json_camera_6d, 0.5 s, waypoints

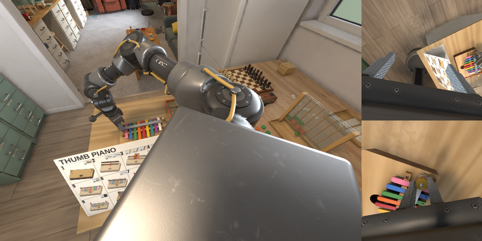R -342 35 773, 0 61 79, -75 -53 41, 25. L -568 90 210, 0 62 79, 41 -72 56, 110. Head -66 52. Camera 1500, 0 -62 -79
{"right": {"position": [-0.342, 0.035, 0.773], "rotation": [-0.666, 0.589, -0.458, -0.746, -0.526, 0.409], "gripper": 0.025}, "left": {"position": [-0.568, 0.090, 0.210], "rotation": [-0.914, -0.320, 0.250, 0.406, -0.719, 0.564], "gripper": 0.110}, "head": [-1.153, 0.906]}

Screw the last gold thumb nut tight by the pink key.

{"right": {"position": [-0.341, 0.035, 0.773], "rotation": [-0.892, 0.357, -0.277, -0.451, -0.704, 0.549], "gripper": 0.020}, "left": {"position": [-0.568, 0.090, 0.209], "rotation": [-0.914, -0.320, 0.250, 0.406, -0.719, 0.563], "gripper": 0.110}, "head": [-1.151, 0.906]}
